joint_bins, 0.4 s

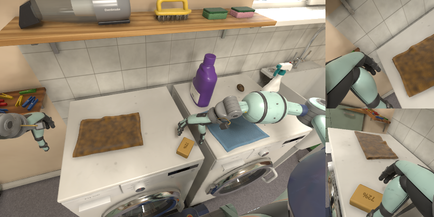R joints 80 47 -84 125 -109 55 -138, 443 -45 79, -16 18 -97, 73 69 0, 81, tips 15 -1 124, 21 94 126, 4 95 125, -13 94 122. L joints -13 126 -5 102 114 -28 14, 531 479 173, 1 0 -100, -100 0 -1, 80, tips 15 1 125, 21 -95 126, 4 -95 125, -12 -95 122. Torso joints 357. Camera 105 215 652, 66 -24 -71, -30 -95 4

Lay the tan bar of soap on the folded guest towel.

122 124 125 131 114 127 137 191 128 136 129 128 124 129 128 126 128 128 126 127 128 128 128 128 128 128 128 214 128 128 128 128 128 128 128 128 128 128 128 128 128
